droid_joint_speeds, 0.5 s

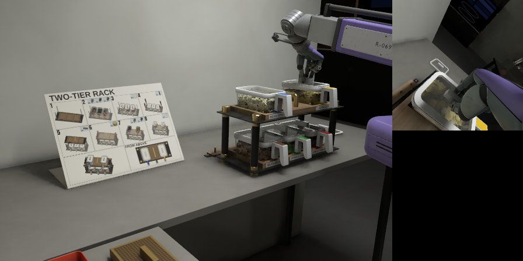R joints -20 99 87 -37 -94 80, 638 99 1082, 0 -1 -100, 44 -90 1, 9, tips 15 35 121, 23 59 122, 7 58 122, -8 29 64, -17 31 57. Torso joints 693. Base. Camera -646 791 1274, 94 -20 -27, -21 -98 0

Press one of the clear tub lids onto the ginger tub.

[0.00, -0.01, -0.002, 0.00, 0.01, 0.00, 1.00, 0.002, 0.002, -0.002, 0.001, 0.002, 0.002, 0.000, 0.000, 0.000, 0.000, 0.000, 0.000, 0.000, 0.000, 0.000, -0.001, 0.000, 0.000, 0.000]
